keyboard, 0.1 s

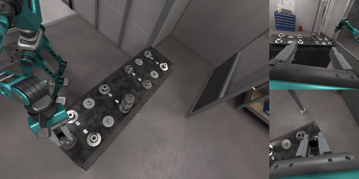R -113 533 77, 32 85 -42, -80 1 -60, 26. L -210 446 934, 53 7 -85, -85 -5 -53, 94. Camera 730, 23 84 49, 96 -27 0

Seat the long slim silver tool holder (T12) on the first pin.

R> r10 x26
